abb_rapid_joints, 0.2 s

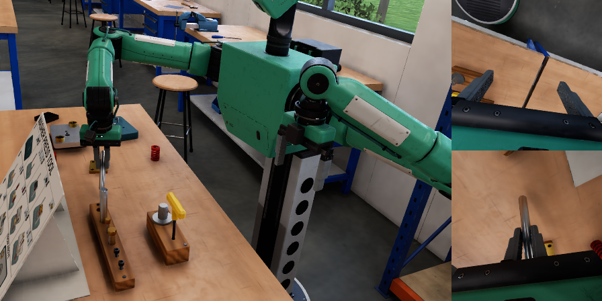R joints 96 33 -104 103 -85 83 5, 559 -133 967, -6 -5 -100, 89 -46 -3, 15. L joints 106 90 -73 132 -67 114 -133, 334 419 1173, 0 0 -100, 0 100 0, 110. Torso joints 654. Base. Camera 970 955 1592, -56 -70 -43, -81 58 11
T_ROB_R: MoveAbsJ [96.4,33.4,-103.8,102.6,-85.2,82.6,5.3], vmax, fine, tool0;
T_ROB_R: g_MoveTo 15.2;
T_ROB_L: MoveAbsJ [105.8,89.8,-72.5,131.9,-66.5,114.0,-132.9], vmax, fine, tool0;
T_ROB_L: g_MoveTo 110.0;
Set_torso [653.8];
Set_base [0.0,0.0,0.0];

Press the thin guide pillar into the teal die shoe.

T_ROB_R: MoveAbsJ [97.9,25.2,-106.5,95.1,-81.0,92.4,5.5], vmax, fine, tool0;
T_ROB_R: g_MoveTo 0.0;
T_ROB_L: MoveAbsJ [105.7,90.0,-72.7,132.0,-66.6,113.8,-133.0], vmax, fine, tool0;
Set_base [0.1,0.1,0.0];
